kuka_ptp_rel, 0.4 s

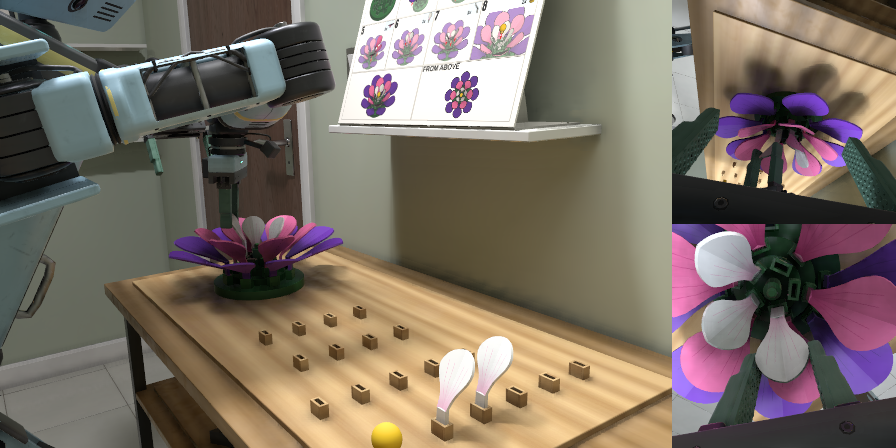R joints 131 13 -100 105 103 -78 -54, 411 15 139, -5 3 -100, -58 -81 0, 43. L joints 106 64 -59 127 108 -85 -21, 401 203 225, 2 -44 -90, 100 8 -2, 110. Torso joints 379. Base. Camera 4 -1014 351, 52 83 -21, 84 -53 -4

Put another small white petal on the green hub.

R: PTP_REL {A1 -1.36, A2 -0.60, A3 -1.31, A4 0.18, A5 -2.04, A6 0.75, A7 0.84}
R: GRIP(33.1)
L: PTP_REL {A1 0.02, A2 -0.01, A3 0.00, A4 0.04, A5 0.00, A6 0.00, A7 0.06}
